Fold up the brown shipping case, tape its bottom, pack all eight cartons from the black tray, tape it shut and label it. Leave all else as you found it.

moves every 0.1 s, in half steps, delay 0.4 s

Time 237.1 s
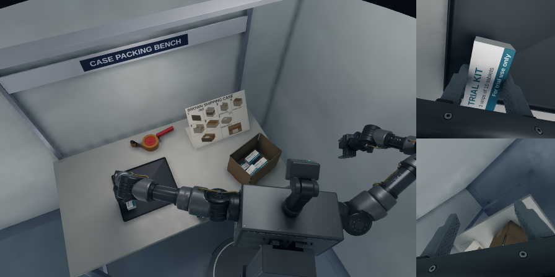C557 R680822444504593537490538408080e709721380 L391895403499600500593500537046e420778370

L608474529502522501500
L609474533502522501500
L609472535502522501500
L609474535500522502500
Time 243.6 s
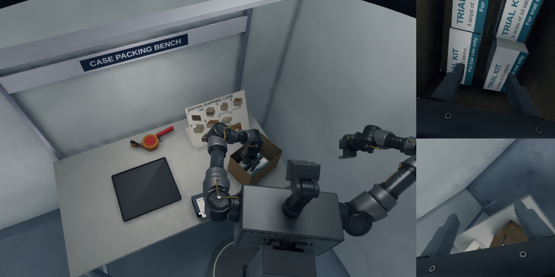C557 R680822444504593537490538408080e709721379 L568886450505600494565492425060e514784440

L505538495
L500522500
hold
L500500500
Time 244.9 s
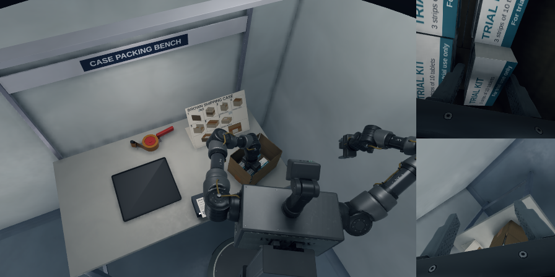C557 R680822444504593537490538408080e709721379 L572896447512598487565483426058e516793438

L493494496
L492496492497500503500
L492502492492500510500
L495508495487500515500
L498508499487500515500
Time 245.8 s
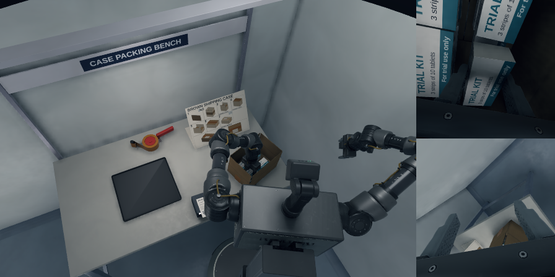C557 R680822444504593537490538408080e709721379 L570897445505598481566482427049e519793438

L504504501492500510500
hold
hold
hold
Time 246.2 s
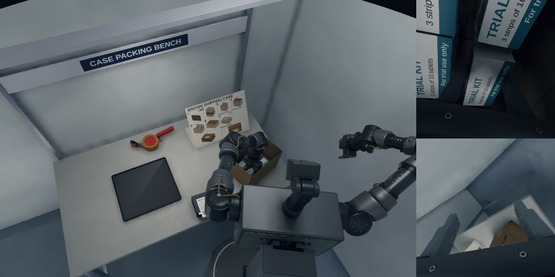C557 R680822444504593537490538408080e709721379 L570899445493595471568483429049e536796434

hold
hold
hold
L498500500
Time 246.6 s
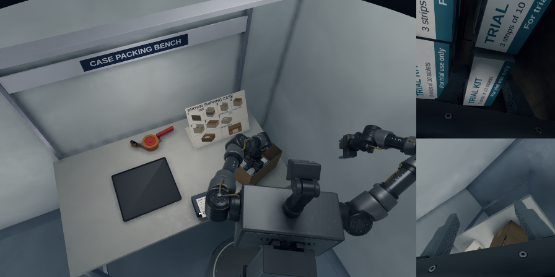C557 R681822444504593537490538408080e709721379 L571899445491595469568483429049e540796433

hold
hold
hold
hold
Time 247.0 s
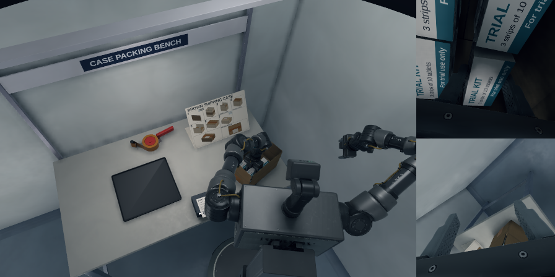C557 R681822444504593537490538408080e709721379 L570899445491595469568483429049e539796433

L500498500500500500514
L500500500500500500508
L500500500
hold
hold
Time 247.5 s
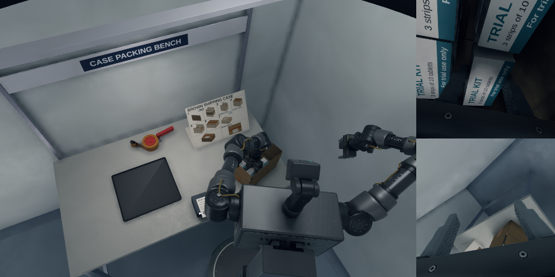C557 R680822444504593537490538408080e709721379 L570899445492595469568483429049e539796433

hold
hold
hold
R471484472491508506500 L502456508
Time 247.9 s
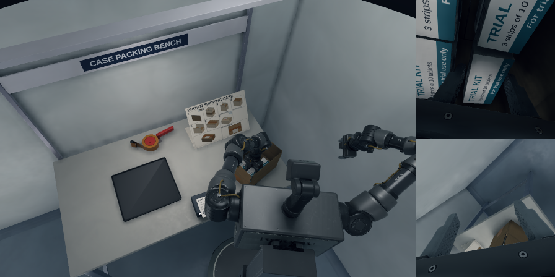C557 R680822444504593537490538408080e709721379 L570899445492595469568483429057e539796433

R440468447480516511500e487476497 L502412516501500498500
R424456434476520512500e483476498 L497392521508500490500
R424456434477520514500e487486499 L490396517514500482500
R424456434475520514500e485478498 L490392517519500479500
R425458436475520514500e481474498 L492390516518500479500
R427458438475520514500e488484501 L493392514514500482500
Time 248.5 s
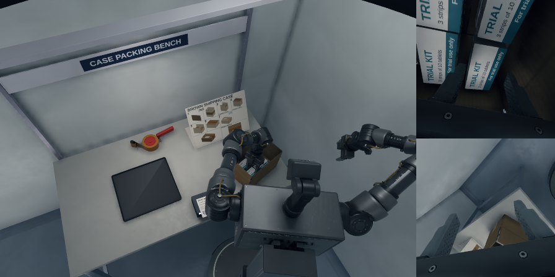C557 R673818437502596529482529406080e707718379 L571888448493595471568483429057e536790436

R434460440475518514500e492490500 L493400512511500485500
R457474461484512510500e496494499 L495438505
L499476502501500498500
hold
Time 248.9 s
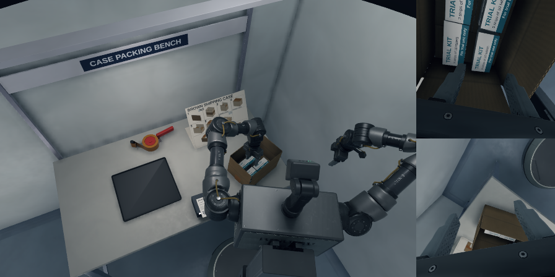C557 R657809424495599513466511407080e704713378 L569866451506598483566483426057e515774441

R502502501498500500500
hold
hold
R498498499
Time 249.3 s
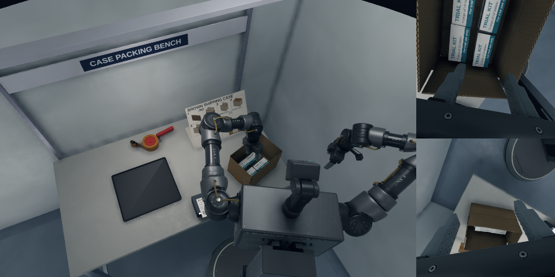C557 R650805417491599505459501409080e703712378 L568855452511599488565483426057e506765442

R498498499 L497500497
R498498499
hold
hold
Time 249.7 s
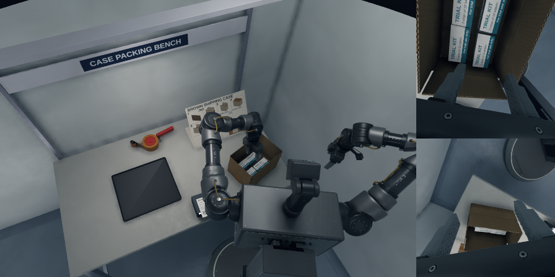C557 R650805417490599504459500409080e703712378 L568855453511599487565483426057e506766442

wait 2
R504498501
R509498502502504500500
R517496502502506501500
R523492501504508501500e512494472
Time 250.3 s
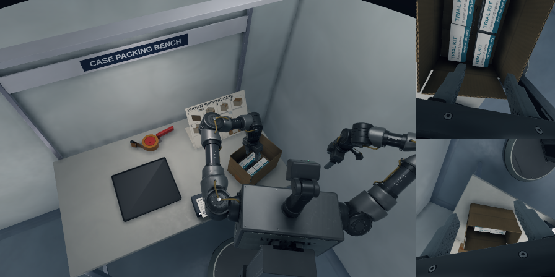C557 R650805417490599504459500409080e702712378 L568855452511599487565483426057e506766442

R531488501504512501500e514490464
R535488500507514502500e517492461
R539486501507516502500e524496455
R545486499507518504500e524498449
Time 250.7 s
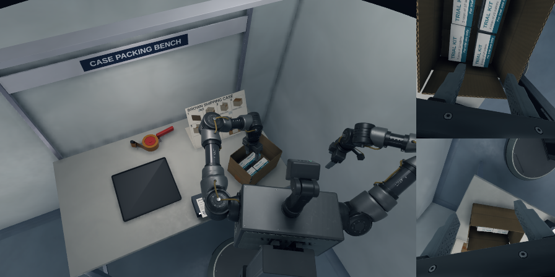C557 R653804418490599506456501410080e705712375 L568855452511599487565483426057e506766442

R551486498507520504500e527500442
R552486495510520506500e530504437
R553488491510522508500e530510431
R553490489511524510500e533516426
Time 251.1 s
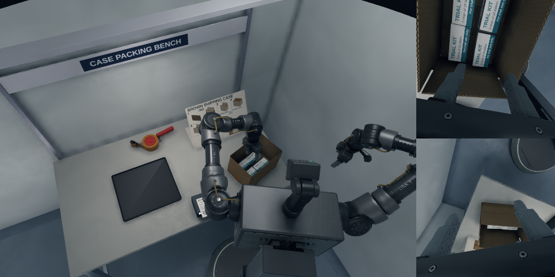C557 R661801418489599512446504416080e709711366 L568855452511599487565483426057e506766442

R551492488509524512500e533522426
R549496488510524516500e533530426
R544502487511524518500e535540425
R538508489511522520500e534548430
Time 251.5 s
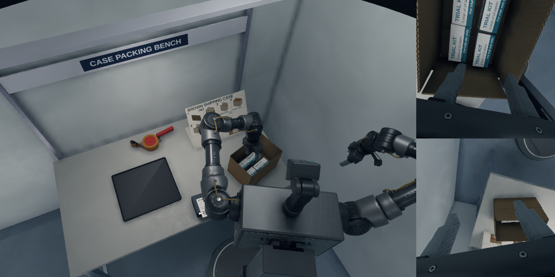C557 R671799417486597520435506425080e714712355 L568855452511599487565483426057e506766442

R530512488512520522500e533556434
R520516491512520524500e531566441 L500500500
R509520496511518526500e531574449
R498526500509514529500e529582460
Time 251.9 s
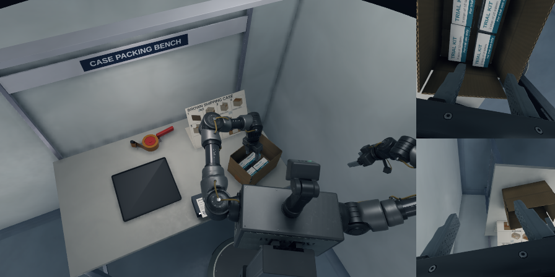C557 R682799414477592531421501439080e723721336 L568855452511599487565483426057e506766442

R485528508509510529500
R472528513509506529500e523590486
R459526518510504531500e519590495
R448524521510500531500e516590506
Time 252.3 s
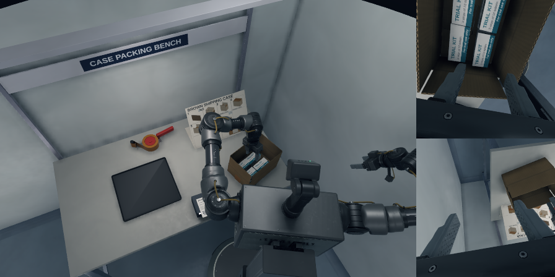C557 R684802413467585541415492448080e728732327 L568855452511599487565483426057e506766442

R436522526507496529500e512588526
R425518531507492527500e509580543
R417514533506488525500e507576552
R411506530506486523500e501564562 Le498498500
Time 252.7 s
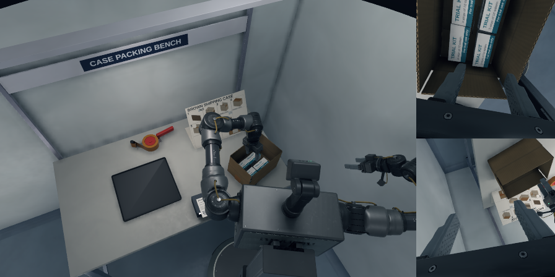C557 R677809416449571548417474450080e734755324 L568855452511599487565483426057e506766442

R404502528505482519500e497552573
R401496524506480515500e493538580
R402494522505478511500e489524583
R403494516504478509500e484514586
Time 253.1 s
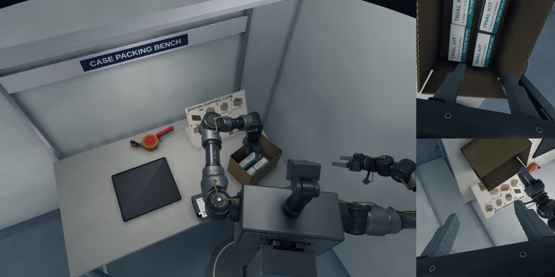C557 R662812422435560546426463444080e735768331 L568855452511599487565483426057e506766442

R406494511503478505500e481500589
R413494505502478501500e479490583
R420494501503478497500e475476584
R427496497504478493500e472470581
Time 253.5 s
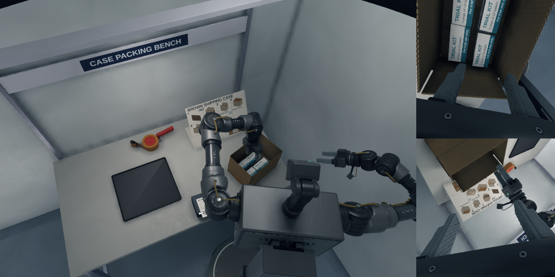C557 R642811427423551538439458433080e734776347 L568855452511599487565483426057e506766442

R435498495504480491500e472460577
R445500495503482489500e471454567
R455504494503484487500e469450559
R464506494502486485500e472444552
